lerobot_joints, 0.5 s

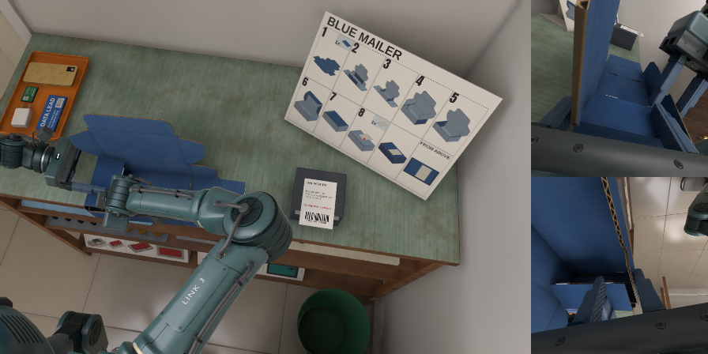R joints 92 29 -119 111 72 -36 -8, 410 -10 67, 14 44 -89, -98 -7 -19, 39. L joints 78 34 -124 78 24 42 -130, 488 36 74, 7 -96 -26, -99 -10 10, 90. Torso joints 415. Base. Camera 156 -402 984, 40 7 -92, 19 -98 1
{"right_j1.pos": 92.0, "right_j2.pos": 28.8, "right_j3.pos": -119.2, "right_j4.pos": 110.5, "right_j5.pos": 72.3, "right_j6.pos": -36.4, "right_j7.pos": -7.5, "right_grip.pos": 35, "left_j1.pos": 78.4, "left_j2.pos": 34.4, "left_j3.pos": -123.6, "left_j4.pos": 78.5, "left_j5.pos": 24.4, "left_j6.pos": 41.6, "left_j7.pos": -129.8, "left_grip.pos": 82, "t1.pos": 415.4, "forward.pos": 0.0, "left.pos": 0.0, "turn_left.pos": 0.0}

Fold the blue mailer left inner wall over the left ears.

{"right_j1.pos": 92.3, "right_j2.pos": 28.3, "right_j3.pos": -119.0, "right_j4.pos": 109.0, "right_j5.pos": 76.0, "right_j6.pos": -36.5, "right_j7.pos": -10.4, "right_grip.pos": 32, "left_j1.pos": 78.4, "left_j2.pos": 34.4, "left_j3.pos": -123.6, "left_j4.pos": 78.5, "left_j5.pos": 24.3, "left_j6.pos": 41.6, "left_j7.pos": -129.8, "left_grip.pos": 81, "t1.pos": 415.3, "forward.pos": -0.2, "left.pos": 0.1, "turn_left.pos": 0.0}
